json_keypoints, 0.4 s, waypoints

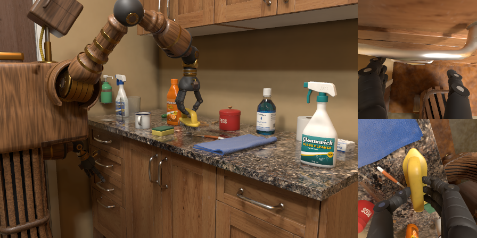R 483 -420 1044, 1 3 -100, -93 36 0, 21, tips 0 -21 144, 23 17 147, 0 18 146, -23 18 146. L 352 237 594, 48 0 -88, 0 -100 0, 126, tips 0 76 145, 23 -74 147, 0 -74 147, -23 -74 147. Camera -391 -1399 1227, 63 76 -17, 77 -64 0
{"right": {"points": [481.9, -423.3, 1163.6, 501.8, -427.2, 1043.6, 463.6, -412.4, 1043.8], "thumb": [0.0, -20.9, 144.5], "index": [23.0, 17.1, 146.7], "middle": [0.0, 17.7, 146.2], "ring": [-23.0, 18.1, 146.4]}, "left": {"points": [294.7, 237.1, 698.8, 352.2, 164.0, 593.6, 352.3, 310.1, 593.5], "thumb": [0.0, 75.8, 144.9], "index": [23.0, -74.1, 146.5], "middle": [0.0, -74.1, 146.5], "ring": [-23.0, -74.1, 146.5]}}

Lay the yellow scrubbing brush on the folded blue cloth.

{"right": {"points": [494.6, -490.6, 1165.7, 503.6, -500.2, 1045.7, 486.8, -480.3, 1045.7], "thumb": [0.0, -5.9, 138.7], "index": [23.0, 7.4, 143.7], "middle": [0.0, 9.0, 143.3], "ring": [-23.0, 9.8, 143.7]}, "left": {"points": [294.9, 236.5, 698.8, 352.4, 163.5, 593.5, 352.4, 309.6, 593.6]}}
